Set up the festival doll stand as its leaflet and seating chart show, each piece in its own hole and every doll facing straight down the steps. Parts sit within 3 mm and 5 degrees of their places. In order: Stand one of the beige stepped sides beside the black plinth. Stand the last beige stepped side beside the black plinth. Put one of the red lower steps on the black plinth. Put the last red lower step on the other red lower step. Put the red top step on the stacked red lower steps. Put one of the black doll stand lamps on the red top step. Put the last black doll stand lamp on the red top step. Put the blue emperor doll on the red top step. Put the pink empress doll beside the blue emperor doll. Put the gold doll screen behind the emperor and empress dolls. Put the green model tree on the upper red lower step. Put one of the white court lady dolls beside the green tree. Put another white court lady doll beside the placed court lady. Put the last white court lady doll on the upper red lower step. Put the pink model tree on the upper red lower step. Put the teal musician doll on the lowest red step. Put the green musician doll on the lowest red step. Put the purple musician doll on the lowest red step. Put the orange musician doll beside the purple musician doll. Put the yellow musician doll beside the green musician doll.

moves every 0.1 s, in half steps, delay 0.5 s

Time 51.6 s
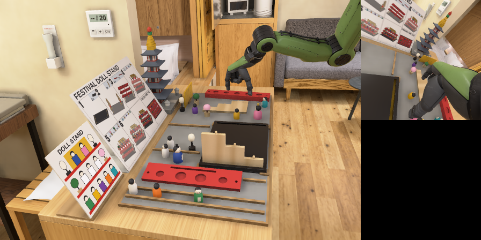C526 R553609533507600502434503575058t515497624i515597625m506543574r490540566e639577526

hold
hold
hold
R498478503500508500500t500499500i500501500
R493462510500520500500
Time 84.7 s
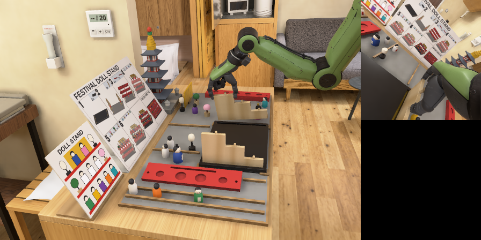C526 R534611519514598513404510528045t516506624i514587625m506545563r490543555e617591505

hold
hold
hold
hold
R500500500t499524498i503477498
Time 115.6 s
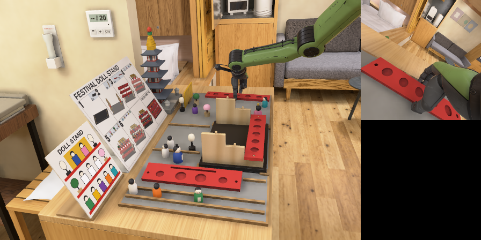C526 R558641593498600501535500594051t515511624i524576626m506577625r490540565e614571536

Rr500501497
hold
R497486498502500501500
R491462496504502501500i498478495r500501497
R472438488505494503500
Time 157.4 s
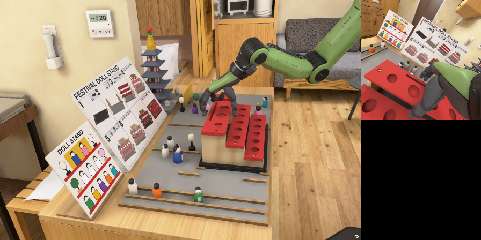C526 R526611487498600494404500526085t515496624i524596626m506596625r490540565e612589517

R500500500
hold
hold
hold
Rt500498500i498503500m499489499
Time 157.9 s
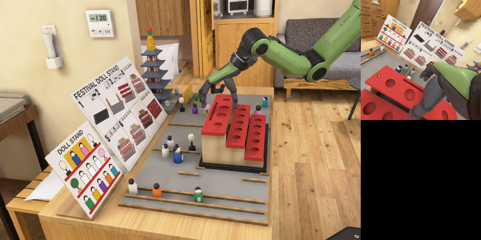C526 R526604487497600495404499527085t515497624i524596626m506596625r490540566e610587517

Rt500495500i495506500m498464486
Rt500493499i493508498m499451462
Rt500493498i493506498m501463455
Rt500496499i496503499m501484469
hold
Rm500499494
hold
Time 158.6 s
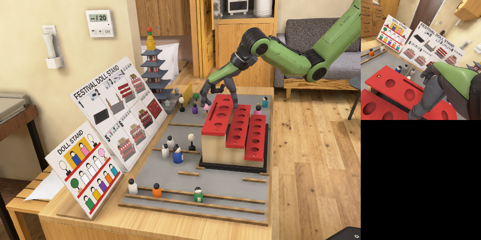C526 R526604487497600495404499527074t515492624i519602625m505559610r490540566e610588517

R494494498t501511502i500493502
R482482498500502500500i500489501
R459476496498504499500t500512501i500488501
R426482495498504496500t500510500i500488500
R408506493496502495500t500509499i500488500
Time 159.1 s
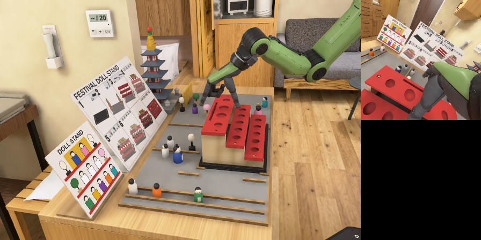C526 R526604487497600495404499527072t515488623i515605624m506543576r490540566e610588517

R414544492496500495500t500510499i500488500
R432574492495498497500t500511500i500488500
R453584497497498498500t500511500i500488500
R471576500498498499500t500510500i500495500
R486560500497498501500t500508500i500495500
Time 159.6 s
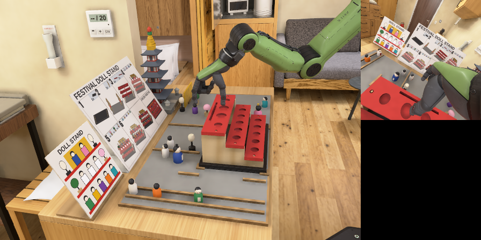C526 R513601486500600493404502529045t515505625i515587626m506543575r490540566e600580510

R493540500499498502500t500501499i500494499m500500499
Rt500499500i500497500
Rt500502500i500497500
R502500501t501512498i501490498m500500498r500500498
Rt500501500i500498500m500500501r500500501
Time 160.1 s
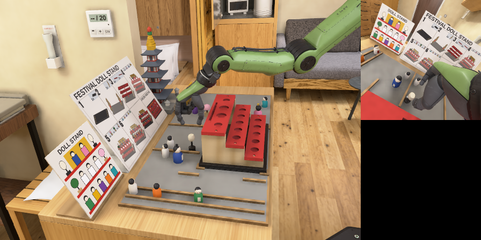C526 R501619484503599490404506527023t515521624i515573626m506543575r490540566e595574504

Rt499499500i499503500r500500501
Rt499496501i499506501r500500501
hold
hold
R503510502
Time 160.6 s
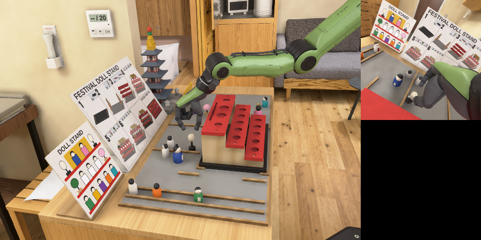C526 R501622484503600490404505526012t516527623i516564624m506543573r490540565e595575504

R503520502
R504532501
R502534497497500501500
R501530496
R501520496
hold
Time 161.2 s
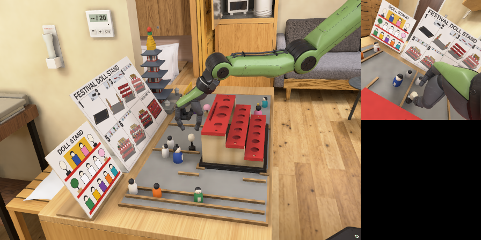C526 R501623485503600490404505526019t515523624i515570625m506543574r490540566e595575505

hold
R500500500
hold
Rt500504500i500496500
Rt500505500i500495500
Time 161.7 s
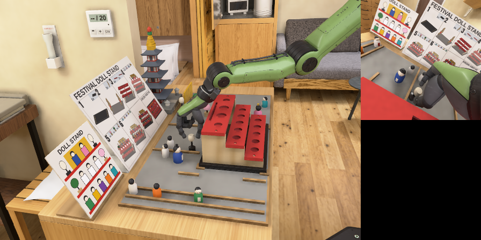C526 R502630484502599489404505526019t515523624i515570625m506543574r490540566e596576504

Rt500505500
Rt500504500i500495500
Rt500504500i500495500
Rt500504500i500495500
Rt500502499i500497499
Rt500503499i500496499m500500498r500500498
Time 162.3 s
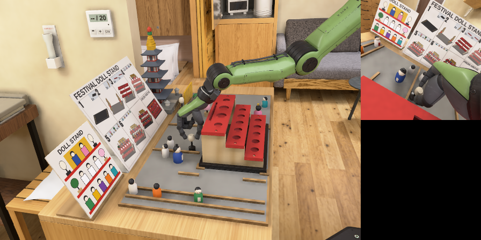C526 R502630484502599489404505526012t515528624i516566625m506543574r490540566e596576504

Rt500506499i500494499m500500497r500500497
Rm500500497r500500497
Ri501495499m500500497r500500497
hold
Rm500500497r500501498
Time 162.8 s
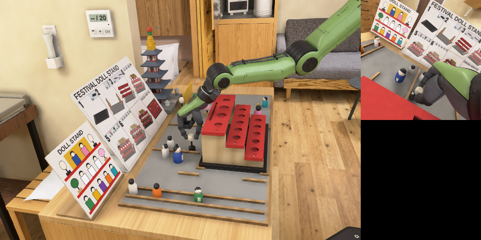C526 R502630484502599489404505526009t515529624i515563626m506543574r490540566e596576504

hold
hold
R498474503499502502500
R496444509499506504500
R494410523500510510500
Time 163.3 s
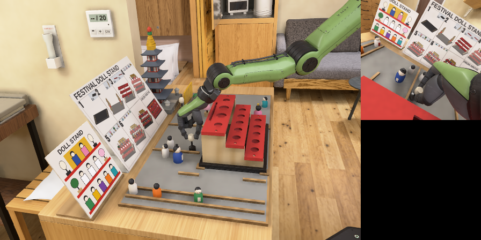C526 R502630484502599489404505526009t515529625i516562626m506543569r490541561e596576504

R498394538500514514500
R504384547499516519500
R514386546498516520500
R532384542498518518500
R550392537497520515500
R574422537497526505500
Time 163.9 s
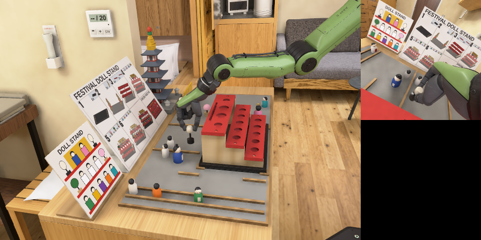C526 R501620486499599489405502530009t515530625i516563626m506543568r490541561e596576507

R595458539495532494500
R602504536495538482500
R597534532496538473500
R578542524499532473500
R556532517500524478500
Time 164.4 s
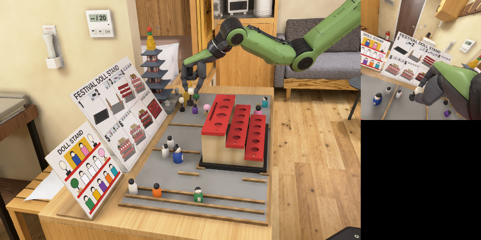C526 R508588498479597489413486547009t515530625i516563626m506543568r490541561e600578523

R530518509499514487500
hold
hold
R500500500
hold
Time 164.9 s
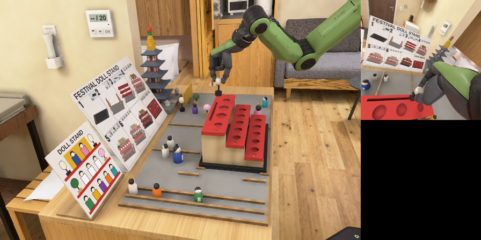C526 R530590506490599490428500569009t515530625i516563626m506543568r490541561e606581529

B500500504
Rt501505498 B500500507
B500500507
B503500510
B508500524
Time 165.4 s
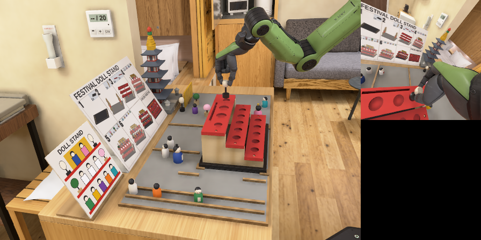C526 R534592507495599490432504574009t515530625i516563626m506543568r490541561e606582529

R499500497 B515501542
B519501554
R496502492 B520501554
B517501546
B511500529
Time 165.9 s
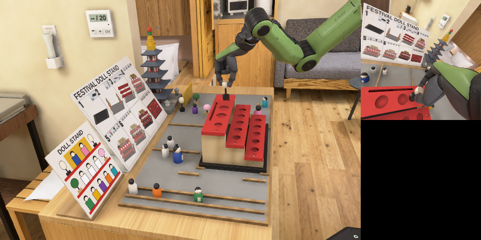C526 R533592503495599490430504572009t515530624i516563626m506543568r490541561e605582527

hold
R504498508
hold
hold
hold
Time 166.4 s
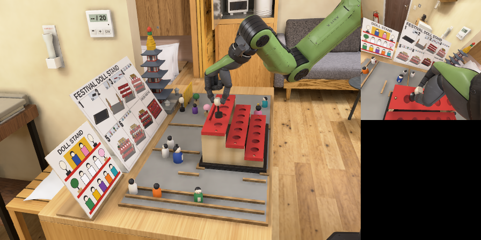C526 R523593468497599490419504558009t515530624i516562626m506543568r490541561e591582507

hold
hold
R502498501500500500500
hold
hold
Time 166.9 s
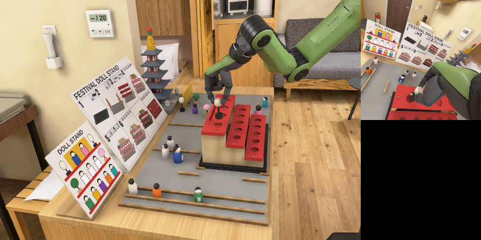C526 R523592468497599489419504558009t515530624i516562626m506543568r490541561e589582504

R498506496
R496512495499500497500
R498512496
R499506497
hold
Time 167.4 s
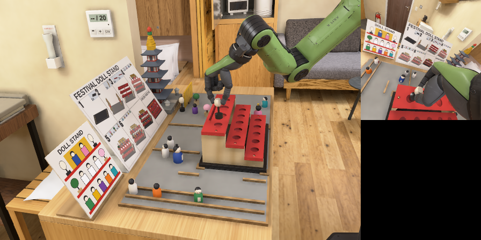C526 R523592468497599490419504558009t515530624i516562626m506543568r490541561e589582504

hold
hold
hold
hold
hold
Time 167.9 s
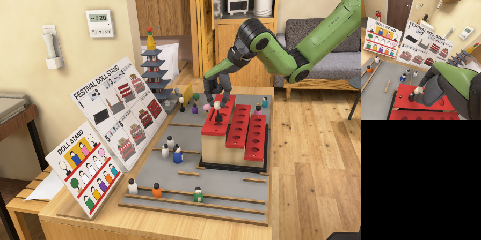C526 R523594467498599489419505558009t515530624i516562626m506543568r490541561e590582504

hold
R500506500496508502500
R501512503492516502500
R502516504492520502500
R502514504492520502500
R503510502
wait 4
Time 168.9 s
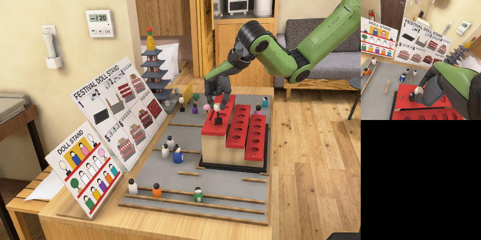C526 R523597467496599484425507566009t515530624i516562626m506543568r490541561e591583504

hold
R500498500500502500500
hold
R500500500
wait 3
R500502500500502500500
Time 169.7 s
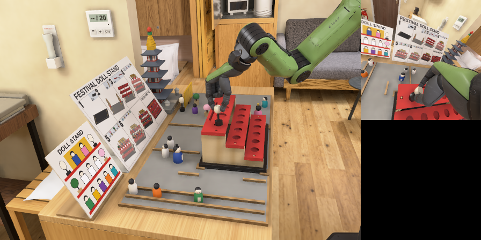C526 R523597468495598483428508569009t515530624i516562626m506543568r490541561e591583504

R502504501498506499500
R502506501
R500506500
R500508500
R503510499
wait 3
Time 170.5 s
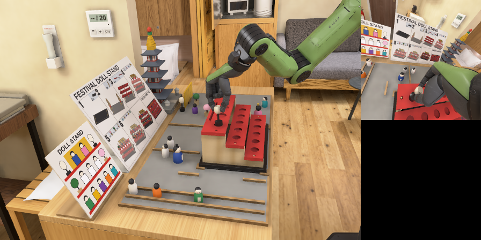C526 R523598468495598482430509571008t515530624i516563626m506543568r490541561e591583504

hold
hold
R500498500
R501492498
R501488498
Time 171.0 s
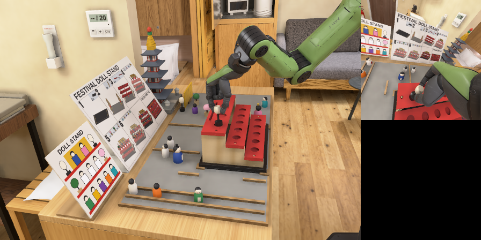C526 R523599468495598482430509571008t515530624i516563626m506543568r490541561e592584504

R501488498
R500492500
hold
hold
hold
hold
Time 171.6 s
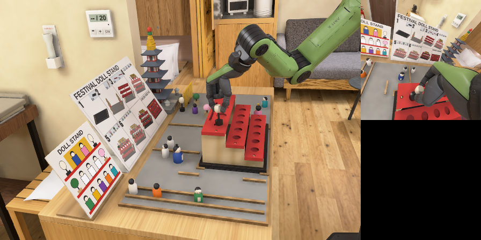C526 R524598468495598482430509571008t515530624i516563626m506543568r490541561e591583504

R498502499503488502500
R498504499508474506500
R498504499512466508500
R501504498512468508500
R501502498507480505500
R501502498503492502500
